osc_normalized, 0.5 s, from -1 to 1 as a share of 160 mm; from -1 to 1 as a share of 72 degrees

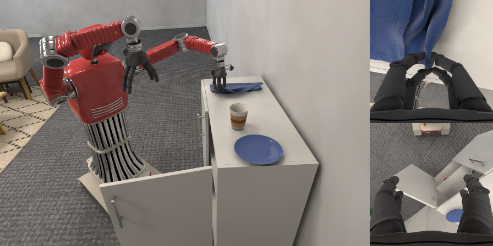R 544 -7 1069, 0 0 -100, 0 100 0, 126, tips 18 -74 147, 18 74 147, -18 74 147, -18 -74 147. L 567 513 847, 6 -3 -100, 87 -48 6, 4, tips 19 3 148, 18 -17 147, -18 -5 148, -18 8 148. Camera 1391 -543 1494, -62 57 -55, 70 71 -6

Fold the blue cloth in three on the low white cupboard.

[0.000, 0.000, 0.000, 0.000, 0.000, 0.000, -1.00, 0.000, 0.000, 0.000, 0.000, 0.000, 0.000, 0.000, 0.000, 0.000, 0.000, 0.000, 0.000, -0.300, 0.170, 0.164, -0.129, -0.187, -0.131, 1.00, 0.001, -0.210, -0.173, 0.000, 0.297, -0.220, 0.000, 0.278, -0.277, 0.000, -0.269, -0.256]
